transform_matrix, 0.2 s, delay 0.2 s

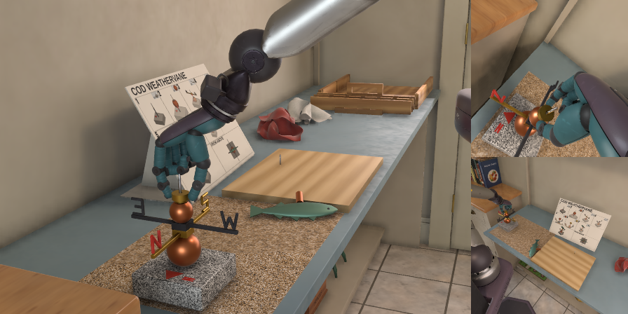R 653 168 966, 3 8 -100, 94 -34 1, 15, tips 17 27 124, 15 70 125, 7 45 69, -10 41 62, -21 40 56. Base. Camera 557 988 1257, 1 -96 -28, -100 0 -3
matrix: 0.337 0.941 0.035 0.653 0.937 -0.339 0.078 0.168 0.085 0.006 -0.996 0.966; gripper: 0.015; thumb: 0.017 0.027 0.124; index: 0.015 0.070 0.125; middle: 0.007 0.045 0.069; ring: -0.010 0.041 0.062; little: -0.021 0.040 0.056
base: 0.000 0.000 0.000

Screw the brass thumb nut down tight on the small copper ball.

matrix: 0.338 0.940 0.034 0.653 0.937 -0.340 0.078 0.168 0.084 0.005 -0.996 0.966; gripper: 0.009; thumb: -0.003 0.033 0.124; index: 0.033 0.063 0.125; ring: -0.010 0.041 0.063; little: -0.022 0.040 0.056
